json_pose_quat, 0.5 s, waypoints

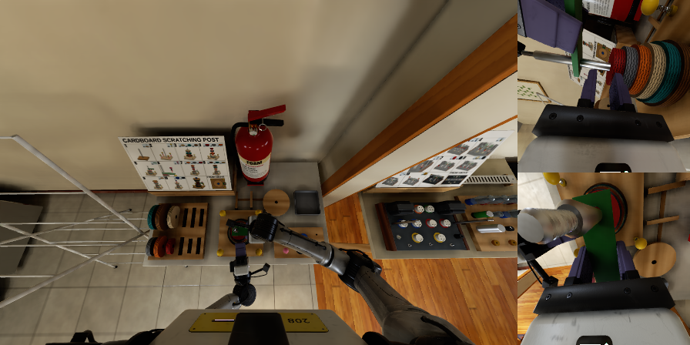R 249 33 168, 0 30 -95, 100 0 0, 39. L 191 78 116, 99 13 1, 1 0 -100, 24. Base. Head 0 69. Camera 216 0 913, 36 0 -93, 0 -100 0
{"right": {"position": [0.249, 0.033, 0.168], "rotation": [0.110, -0.698, -0.700, -0.108], "gripper": 0.039}, "left": {"position": [0.191, 0.078, 0.116], "rotation": [0.532, -0.529, 0.465, -0.469], "gripper": 0.024}, "base": [0.000, 0.000, 0.000], "head": [0.001, 1.201]}

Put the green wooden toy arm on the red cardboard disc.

{"right": {"position": [0.248, 0.033, 0.133], "rotation": [0.110, -0.698, -0.699, -0.108], "gripper": 0.033}, "left": {"rotation": [0.530, -0.530, 0.468, -0.469]}, "base": [0.000, 0.000, 0.001]}
